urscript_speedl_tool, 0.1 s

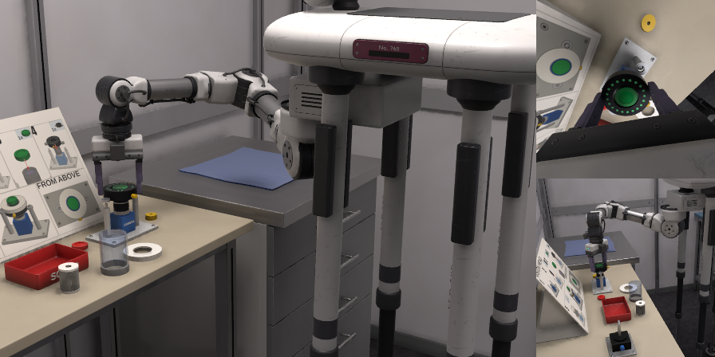R -337 533 1706, 0 100 -1, 98 0 18, 75. Base. Camera 644, 0 29 96, 100 0 0

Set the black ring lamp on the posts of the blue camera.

speedl(in_tool([0.001, 0.000, 0.022, 0.00, 0.00, 0.00]), a=5)
rq_move(101)
set_base([0.000, 0.000, 0.00])
